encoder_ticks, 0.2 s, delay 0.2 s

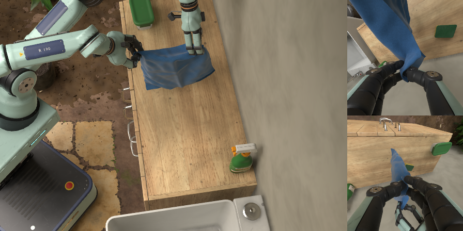R joints -82 67 -36 53 -124 -61 114, 366 544 1168, 13 58 -80, -67 65 36, 0, tips 0 -8 177, 15 6 179, -15 6 178. L joints 85 46 93 61 -91 108 -117, 523 707 1146, 35 -13 -93, -40 88 -27, 0, tips 0 2 174, 15 -10 178, -15 -11 175. Torso joints 528. Camera 1002 -119 2509, -25 36 -90, 81 59 1
1114,2809,1637,2650,641,1356,3350,0,0,-8,177,15,6,179,-15,6,178,3013,2573,3105,2744,1014,3273,715,0,0,2,174,15,-10,178,-15,-11,175,528

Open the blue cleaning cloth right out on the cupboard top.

1103,2812,1636,2652,644,1369,3354,0,0,23,158,15,-19,165,-15,-18,165,3025,2577,3103,2743,1021,3267,627,0,0,-21,160,15,13,167,-15,4,168,528
